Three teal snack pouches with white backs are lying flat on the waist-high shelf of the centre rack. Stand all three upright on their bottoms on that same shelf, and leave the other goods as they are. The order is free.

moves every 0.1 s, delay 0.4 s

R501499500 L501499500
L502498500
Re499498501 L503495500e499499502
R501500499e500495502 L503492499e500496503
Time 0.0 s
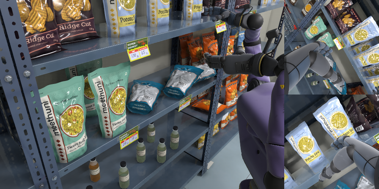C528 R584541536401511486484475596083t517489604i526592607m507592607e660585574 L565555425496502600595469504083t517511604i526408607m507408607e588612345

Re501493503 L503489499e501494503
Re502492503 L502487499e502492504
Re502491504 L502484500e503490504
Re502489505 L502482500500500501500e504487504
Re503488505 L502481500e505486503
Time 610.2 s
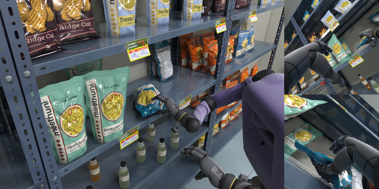C528 R516641493425527560479404517051t517506606i526573606m507573606e594662528 L542643393437553557542585468083t517511604i526408607m507408607e635640312

Rt500503500
hold
hold
Rt500503500
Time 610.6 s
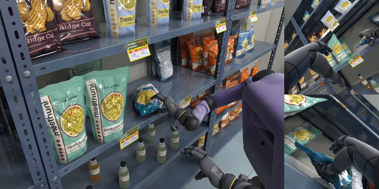C528 R516641495425528560479404518051t517507605i526573606m507573606e594661529 L542643393437553557542585468083t517511604i526408607m507408607e635640312

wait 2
Rt500506500i500496500m500496500
Ri500495500m500495500
Ri500495500m500495500
Rt500505500i500495500m500495500
Ri500495500m500495500
Rt500504500i500495500m500495500
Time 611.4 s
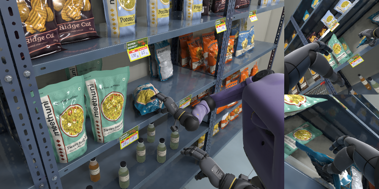C528 R516641495425528560479404518049t517508605i526573606m507573606e594661529 L542643393437553557542585468083t517511604i526408607m507408607e635640312

Rt500504500i500495500m500495500
Rt500504500i500495500m500495500
Rt500505500i500495500m500495500
Ri500495500m500495500
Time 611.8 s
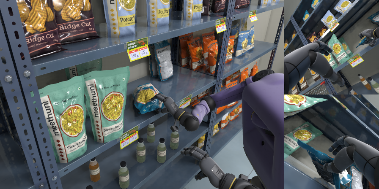C528 R516641495425528560479404518038t517512606i526566607m507566607e594661529 L542643393437553557542585468083t517511604i526408607m507408607e635640312

Rt500505500i500495500m500495500
Rt500506500i500495500m500495500
Ri500495500m500495500
Rt500506500i500495500m500495500
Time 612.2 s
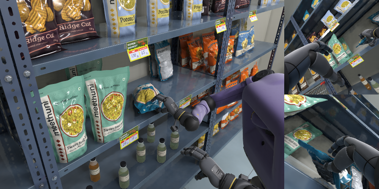C528 R516641495425528560479404518031t517514606i526560606m507560606e594661529 L542643393437553557542585468083t517511604i526408607m507408607e635640312

Rt500507499i500495500m500495500
Rt499508499i500495500m500495500
Rt500508499i500495500m500495500
Rt500502500i500494500m500494500
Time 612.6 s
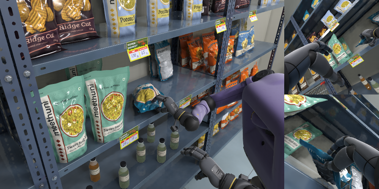C528 R516641495425528560479404518021t517517606i526554606m507554606e594661529 L542643393437553557542585468083t517511604i526408607m507408607e635640312

Ri500494500m500494500
Ri500493499m500493499
Ri500493499m500493499
Rt501515497i500493496m500496497
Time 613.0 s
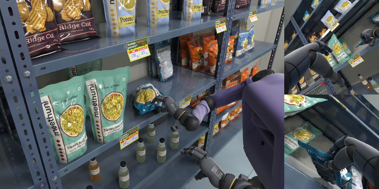C528 R516641495425528560479404518013t517520606i526550607m507550607e594661529 L542643393437553557542585468083t517511604i526408607m507408607e635640312

Rt502526493i500488493m500493496
Rt503534487i500483488m500491494
Rt503529489i500484490
hold
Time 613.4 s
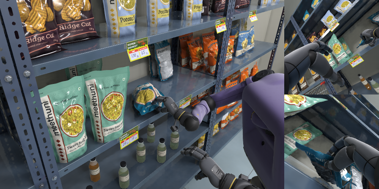C528 R516641495425528560479404518010t516518606i526544607m507544607e594661529 L542643393437553557542585468083t517511604i526408607m507408607e635640312

R502498500m500492496
Rt503526489i500484490m500491496
Rt503527489
hold
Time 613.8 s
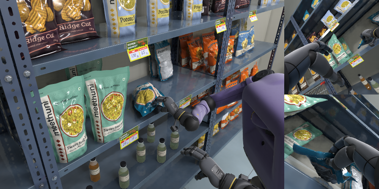C528 R516641495425528560479404518000t517528605i526541605m507541605e594661529 L542643393437553557542585468083t517511604i526408607m507408607e635640312

Ri500484490m500491496
R502499500
Rt503527488i500483489m500490495
hold
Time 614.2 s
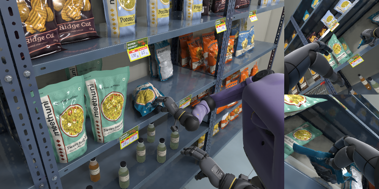C528 R516641494425528561479404518000t517527605i526540605m507540605e594661529 L542643393437553557542585468083t517511604i526408607m507408607e635640312

Ri500482489
hold
Rt503528488
R502498501
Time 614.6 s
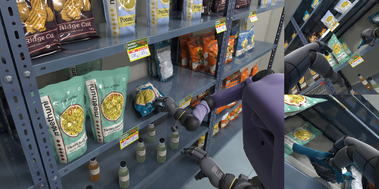C528 R516641494425528561479404518000t517528605i526541606m507541606e594661529 L542643393437553557542585468083t517511604i526408607m507408607e635640312

hold
R502499500
R502501500
hold
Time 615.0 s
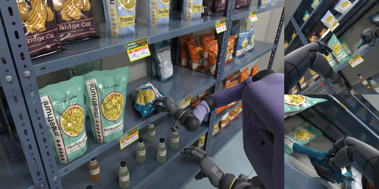C528 R516641494425528561479404518000t517528605i526540606m507540606e594661529 L542643393437553557542585468083t517511604i526408607m507408607e635640312

R501500500
hold
hold
hold
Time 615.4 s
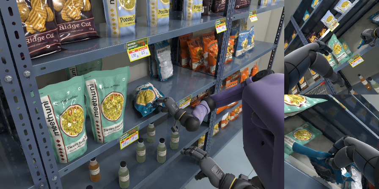C528 R516641494425528561479404518000t518527606i526540606m507540606e594662529 L542643393437553557542585468083t517511604i526408607m507408607e635640312

hold
Rt503529488
hold
Rm500490494
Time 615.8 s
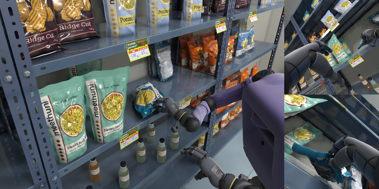C528 R516642494425528561479404518000t517527606i526540606m507540606e594662528 L542643393437553557542585468083t517511604i526408607m507408607e635640312

Ri500482488
hold
hold
hold
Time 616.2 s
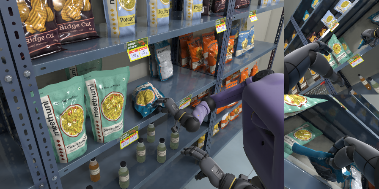C528 R516642494425528561479404518000t517528605i526540607m507541607e594662528 L542643393437553557542585468083t517511604i526408607m507408607e635640312

hold
hold
hold
hold
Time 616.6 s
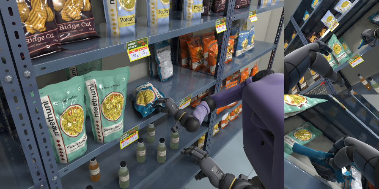C528 R516642494425528561479404518000t517528606i526540607m507540607e594662528 L542643393437553557542585468083t517511604i526408607m507408607e635640312

hold
hold
hold
R501499501
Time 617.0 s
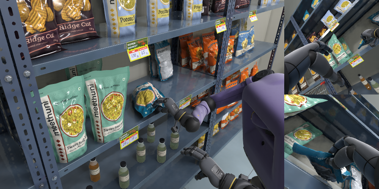C528 R516642494425528561479404518000t517528606i526540607m507540607e594662528 L542643393437553557542585468083t517511604i526408607m507408607e635640312

hold
hold
hold
hold
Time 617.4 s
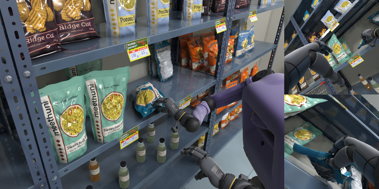C528 R516642494425528561479404518000t516527606i526540606m507540606e594662528 L542643393437553557542585468083t517511604i526408607m507408607e635640312

hold
hold
hold
hold
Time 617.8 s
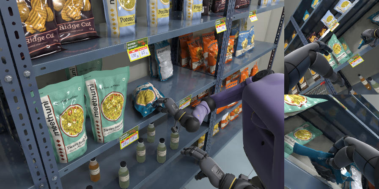C528 R516642494425528561479404518000t516527606i526540606m507540606e594662528 L542643393437553557542585468083t517511604i526408607m507408607e635640312

hold
hold
hold
hold
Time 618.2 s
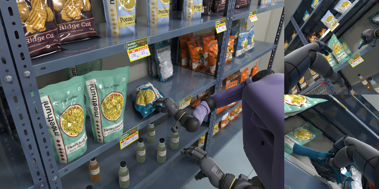C528 R516642494425528561479404518000t516527606i526540606m507540606e594662528 L542643393437553557542585468083t517511604i526408607m507408607e635640312

hold
hold
hold
hold
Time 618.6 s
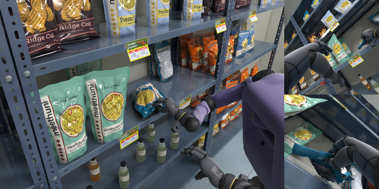C528 R516642494425528561479404518000t516527606i526540606m507540606e594662528 L542643393437553557542585468083t517511604i526408607m507408607e635640312

hold
hold
hold
hold
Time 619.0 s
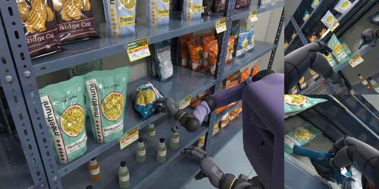C528 R516642494425528561479404518000t516527606i526540606m507540606e594662528 L542643393437553557542585468083t517511604i526408607m507408607e635640312

hold
Rt504530487
hold
hold
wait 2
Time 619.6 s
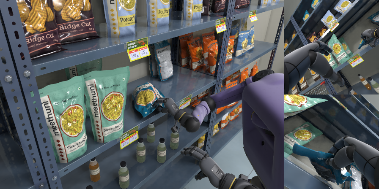C528 R516642494425528561479404518000t516527606i526539606m507539606e594662528 L542643393437553557542585468083t517511604i526408607m507408607e635640312

hold
hold
R501493503e497495502
R500487505499500499500e495492503
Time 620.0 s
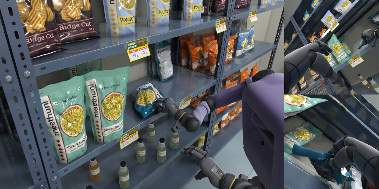C528 R516642494425528561479404518000t516527606i526539606m507539606e594662528 L542643393437553557542585468083t517511604i526408607m507408607e635640312

R499478509498501498500
R498471512497502497500
R497466515497503497500
R497464516497502497500
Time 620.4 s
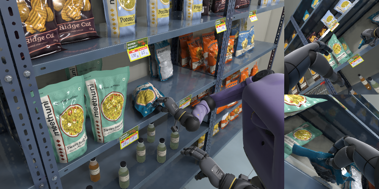C528 R516640495425528561479404518000t516526606i526539606m507539606e594661529 L542643393437553557542585468083t517511604i526408607m507408607e634640312

R497464517498502497500i500485490e492481506
R497465518498502497500e493480507
R496468519498501498500e495483507
R496470520498501498500e496485508
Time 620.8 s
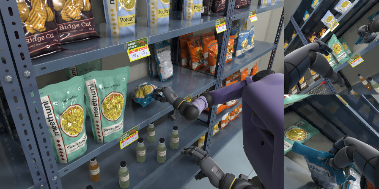C528 R515628500429534562475406522000t516526606i526538605m507538605e592656531 L542643393437553557542585468083t517511604i526408607m507408607e634640312

R495471523
R495470525499500499500
R495470528499501499500
R494472528499501499500
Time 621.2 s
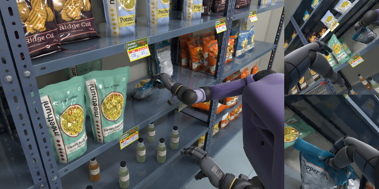C528 R513615508432538562472408526000t516526606i526538605m507538605e589649534 L542643393437553557542585468083t517511604i526408607m507408607e635640312

R494475527499500499500
R495477526
R495478526e502486512
R495480524
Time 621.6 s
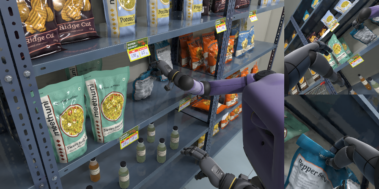C528 R510603519433541562470409528000t516526606i526539605m507539606e588642538 L542643393437553557542585468083t517511604i526408607m507408607e634640311

R495481524
R495483524
R496483524501500501500i500482488
R496485523501499501500
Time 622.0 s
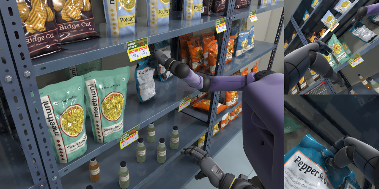C528 R507594530433542561469409529000t518527606i526539606m507539606e589637543 L542643393437553557542585468083t517511604i526408607m507408607e635640311

R496488523m500488493
R497489523501499501500
R498492523501499501500e506495511
R499493524501499502500e507496512
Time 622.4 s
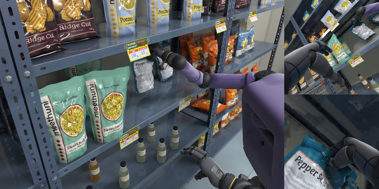C528 R504587541433542561469409528000t516529605i526542608m507542608e590633547 L542643393437553557542585468083t517511604i526408607m507408607e635640312

R499494525501499502500t504525489e507498512
R500495525502498502500
R500495524
R500496523501499501500
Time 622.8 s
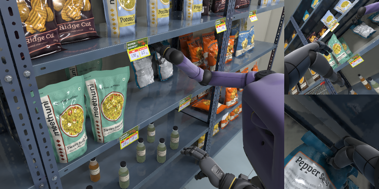C528 R502584551432540561470408527000t516531604i526543608m507543608e592631552 L542643393437553557542585468083t517511604i526408607m507408607e635640312

R498496520501499501500
R497496517501499501500
R495497514
R494497512
